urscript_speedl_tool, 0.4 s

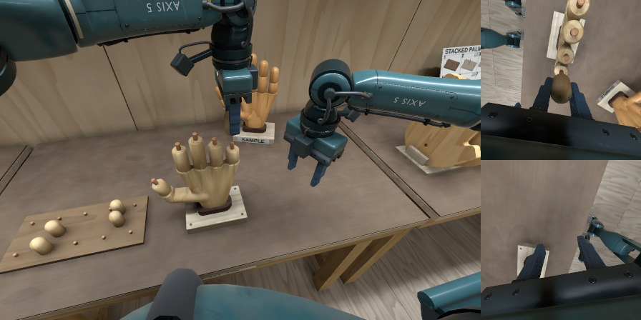R 144 355 334, 0 100 0, 63 0 -78, 56. L -16 251 375, 0 100 0, -23 0 97, 29. Base. Camera 557, 0 69 73, 100 0 0

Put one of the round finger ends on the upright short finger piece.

speedl(in_tool([0.000, 0.000, 0.000, 0.00, 0.00, 0.00]), a=5) # right
rq_move(126) # right
speedl(in_tool([-0.003, 0.000, 0.022, 0.00, 0.00, 0.00]), a=5) # left
rq_move(252) # left
set_base([0.000, 0.000, 0.000])
